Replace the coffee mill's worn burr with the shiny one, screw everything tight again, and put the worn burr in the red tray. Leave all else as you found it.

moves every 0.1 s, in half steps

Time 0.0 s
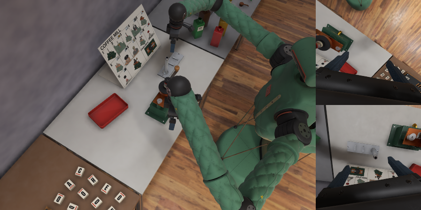C559 R538790517500600500486500401110e608789606 L532764388500600500486500401110e592765293

R504498502 L504496502500500500460
L501498506500504500500
L500498512500510500500e491492511
L501500520500520500500e494482513
L500500528500526502500e494474517
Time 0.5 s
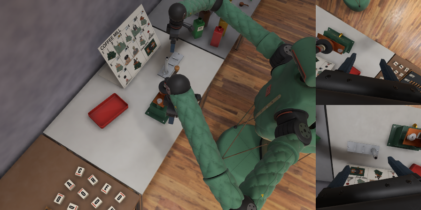C559 R538790517500600500486501401110e608789606 L532765391500600500476500403070e593762293

L500504532500532500500e491474521
R502496500 L500504534500534500500e491472521
L499506536500536500500e491470523
L499504536500536500500e489470525
L499504538500538500500e489470527
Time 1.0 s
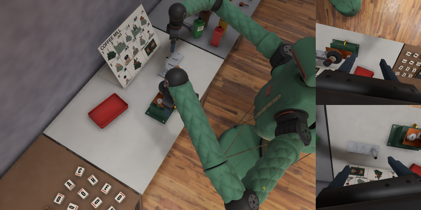C559 R538790517500600500486500401110e608788606 L531767400501600500446500416070e592754297

L499504538500536502500e484480528
L499504538500536502500
L497504536500536500500
L497506536500536500500
L498506534502536500500e472504529
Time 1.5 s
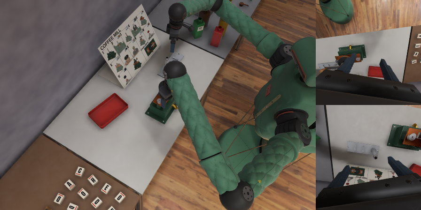C559 R538790517500600500486500401110e608789606 L530769410500600500421500439070e588752304

L499504536502536500500
L499502536500536500500
L499504536500536500500
L499506536500536500500
L499506536500536500500e474506533
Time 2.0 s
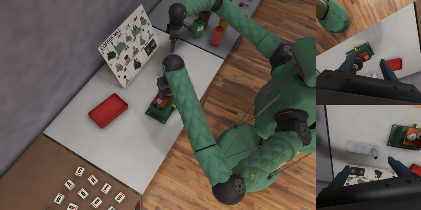C559 R538790517500600500486500401110e608789606 L529771420501600500405501469070e582752310

L498504534500536502500
L498502532500536502500
L500504530500532500500
L499504526500526500500
L499502522500520500500
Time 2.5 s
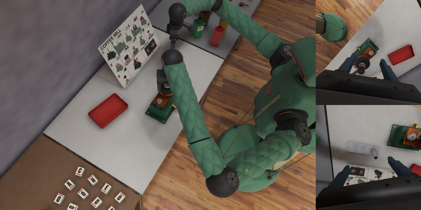C559 R538790517500600500486500401110e608789606 L528773427500600500400500496070e577753317

L500500512500514500500
L503498504
hold
hold
hold
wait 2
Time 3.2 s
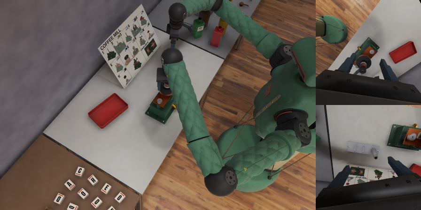C559 R538790517500600500486500401110e608789606 L528773429500600500400500502070e576754318

L504496499
L504494499
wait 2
L502498500
hold
L504500502500506500500e493502507
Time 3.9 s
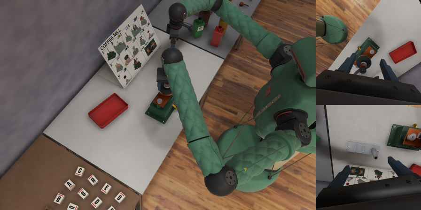C559 R538790517500600500486500401110e608789606 L528773429500600500400500502070e576754318

L503500506500514500500
L503500510500522500500
L502502512500528500500e486510516
L504504517500532500500e492494517
R502496500 L504504517500534500500e498484516
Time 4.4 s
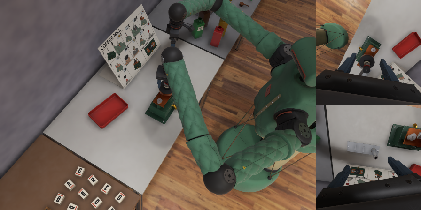C559 R538790517500600500486500401110e608789606 L528774432501600500403501523070e575753320

L504500517502536500500
L504502517502534500500
L502504516500534500500e481512520
L502504516500536502500
L504502517500534502500
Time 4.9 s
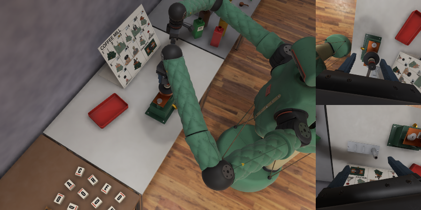C559 R538790517500600500486500401110e608788606 L528775436500600500414500551070e574752323

L504504517500534500500
L504504517500534500500
L502504514500534500500e483512520
L502502514500534500500
L504502517500536500500
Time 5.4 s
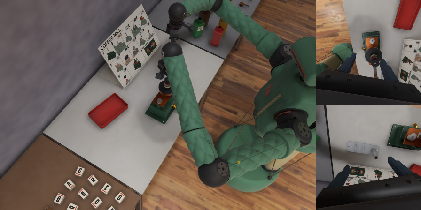C559 R538790517500600500486500401110e608788606 L528777441500600500437500578070e570754326

L504504517500534500500
L502504516500534500500
L502502514500532500500e488508519
L504502513500530500500e496492516
L505500509500522500500e500486512
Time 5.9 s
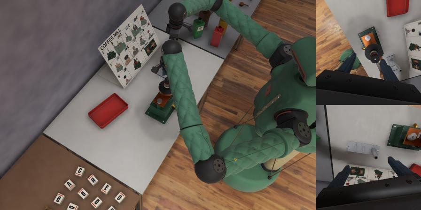C559 R538790517500600500486500401110e608788606 L528778445500600499461501592070e568755330

L503498506500516500500e501488510
L502498502
L502498500502502500500
hold
hold
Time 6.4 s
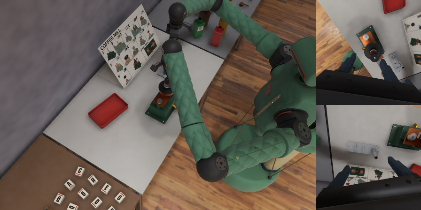C559 R538790517500600500486500401110e608789606 L529779446500600500470500595070e569753330

L502498500500508502500
L504498502500514502500
L503500504500522500500
L503502506500528500500
L501504506500532500500e486514514
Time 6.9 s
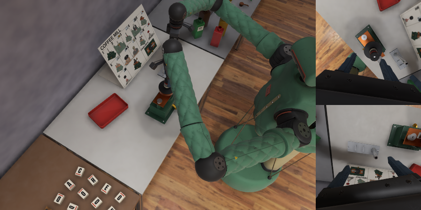C559 R538790517500600500486500401110e608789606 L529779447500600500483500599070e568755331

L501504506500534500500
L503502506500536500500
L505502507500536500500
L503502506500536500500e488514515
L503504506500536500500
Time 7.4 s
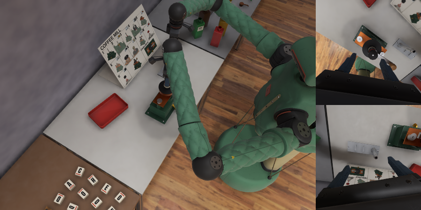C559 R538790517500600500486500401110e608788606 L529781449500600500518500598070e566757333

L503502506500536500500
L503504506500536500500e488516515
L503504506500536500500e496498512
L503502506500534500500e501484510
L503500506500534500500
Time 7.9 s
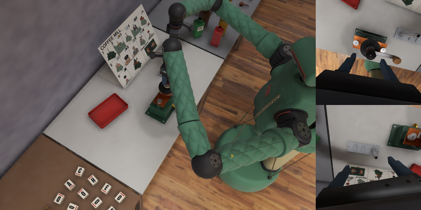C559 R538790517500600500486500401110e608788606 L529782451500600499550501587070e566756335

L503502506502534500500e490510513
L501504506502534500500
L501502506500530500500
L503502504500524500500
L504500502500518500500
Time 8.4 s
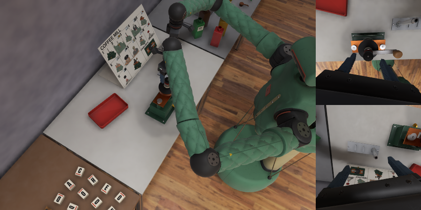C559 R538790517500600500486500401110e608788606 L529784454500600500571500571070e564758336

L502498498500510500500
hold
hold
hold
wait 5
L502502498500502502480
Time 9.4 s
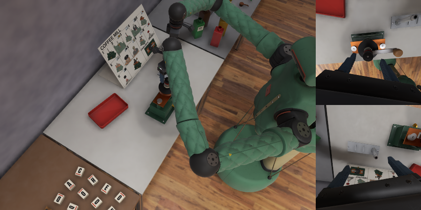C559 R538790517500600500486500401110e608788606 L529784454500600500575500566070e564759336

L504508499500504502500
L504514499500506500500
L502518496500508500500e494516501
L502522496500510500500
L502520496502510500500
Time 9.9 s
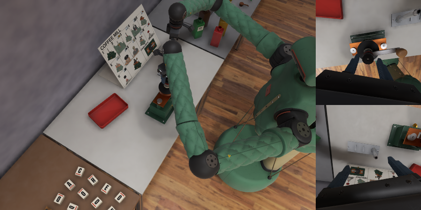C559 R538790517500600500486500401110e608788606 L529789454499600500580501560050e564761335

L502516498
L502510498500504500500
L502504498
L502500498
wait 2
L502498498500500500460
L502498498500500500460
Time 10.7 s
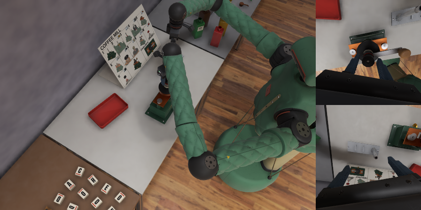C559 R538790517500600500486500401110e608788606 L529792453499600500581501558050e563763335

L502498498500500500460
L502496498500500500460
L504496499500500500490
L504496499500500500490
L504496499500500500490
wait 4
L504496499500494500500
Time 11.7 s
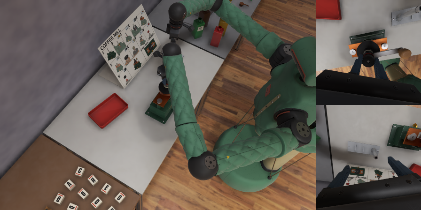C559 R538790517500600500486500401110e608788606 L529792453500600500581501558033e563763335

L504496499500486500500
L504496499500476500500e499496506
L504496499500470500500
L504496499500466500500
L504496499500462500500
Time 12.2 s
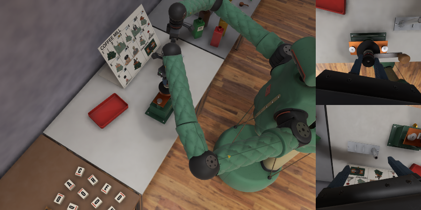C559 R538790517500600500486500401110e608788606 L529792453500600500570501571033e564761335

L504496499500460500500
L504496499500460500500e499494506
L504496499500460500500
L504496499500462500500
L504496499500462500500
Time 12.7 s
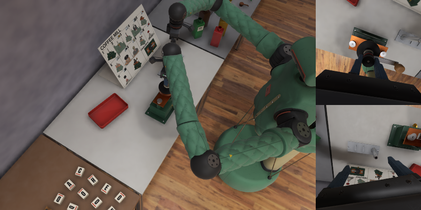C559 R538790517500600500486500401110e608788606 L529792453500600500538501593033e565759334

L504494499500462500500e499494506
L504494499500462500500
L504494499500464500500
L504494499500464500500e499494508
L504494499500462500500
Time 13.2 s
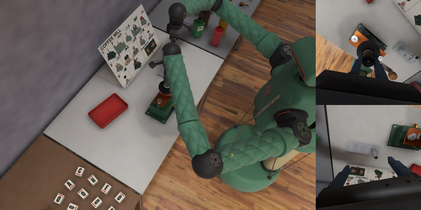C559 R538790517500600500486500401110e608788606 L529792453500600500505500600033e566756334

L504494499500462500500
L504494499500462500500
L504494499500462500500e499494506
L504494499500462500500
L504494499500460500500
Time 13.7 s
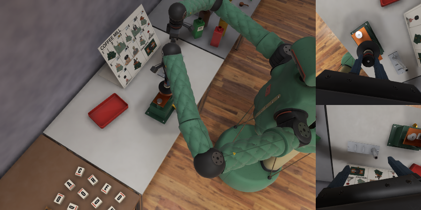C559 R538790517500600500486500401110e608788606 L529792453500600500474500597033e567753334

L504494499500462500500
L504494499500464500500e499492508
L504494499500468500500
L504494499500474500500
L504494499500482500500
